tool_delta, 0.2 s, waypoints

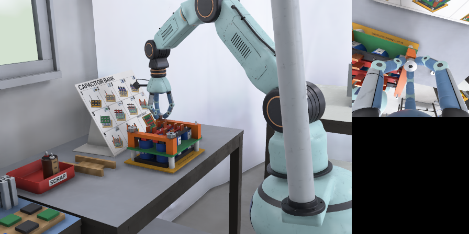R -70 361 1368, 0 100 -1, 67 0 74, 23, tips 0 -19 146, 17 10 146, -17 9 146. Base. Camera 493, -1 26 97, 100 2 0

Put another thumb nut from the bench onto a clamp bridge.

R500500500500500559485t500521489i475485483m526484483 B500500500
